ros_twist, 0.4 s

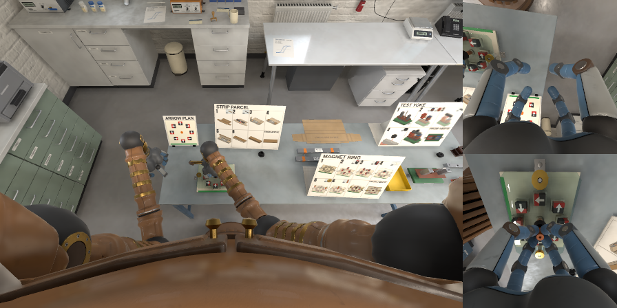R 488 95 92, 0 -1 -100, 71 -70 1, 10, tips 0 -15 178, 16 0 179, 1 15 178, -14 0 179. L 465 383 208, 0 0 -100, -78 62 0, 60, tips 0 40 179, 40 0 179, 0 -40 179, -40 0 179. Base. Head 0 63. Camera 98 3 1106, 45 0 -89, 0 -100 0

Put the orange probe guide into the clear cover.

right_twist: {linear: {x: 0.000, y: 0.000, z: -0.006}, angular: {x: 0.00, y: 0.00, z: 0.00}}
right_gripper: {position: 0.000}
right_thumb: {thumb_x: 0.000, thumb_y: 0.000, thumb_z: 0.000}
right_index: {index_x: 0.000, index_y: 0.000, index_z: 0.000}
right_middle: {middle_x: 0.000, middle_y: 0.000, middle_z: 0.000}
right_ring: {ring_x: 0.000, ring_y: 0.000, ring_z: 0.000}
left_twist: {linear: {x: 0.000, y: 0.000, z: 0.000}, angular: {x: 0.00, y: 0.00, z: 0.00}}
left_gripper: {position: 0.060}
left_thumb: {thumb_x: 0.000, thumb_y: 0.000, thumb_z: 0.000}
left_index: {index_x: 0.000, index_y: 0.000, index_z: 0.000}
left_middle: {middle_x: 0.000, middle_y: 0.000, middle_z: 0.000}
left_ring: {ring_x: 0.000, ring_y: 0.000, ring_z: 0.000}
cmd_vel: {linear: {x: 0.000, y: 0.000}, angular: {z: 0.000}}
head: {pan: 0.00, tilt: 0.00}
